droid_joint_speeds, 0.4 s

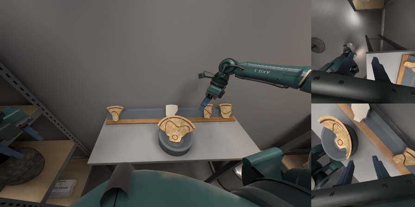R joints 110 72 -118 95 -64 78 -26, 426 -361 160, -8 34 -94, 67 -68 -30, 47. L joints -36 110 37 121 -76 81 -78, 366 330 212, 0 -1 -100, 87 -49 1, 47. Torso joints 449. Base. Head -15 42. Camera 110 -22 533, 72 -19 -67, -26 -97 0

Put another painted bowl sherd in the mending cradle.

[0.01, 0.03, 0.06, -0.15, -0.38, 0.01, -0.62, 0.58, 0.00, 0.00, 0.00, 0.00, 0.00, 0.00, 0.00, 0.58, 0.000, 0.000, 0.000, 0.000, 0.00, 0.00]
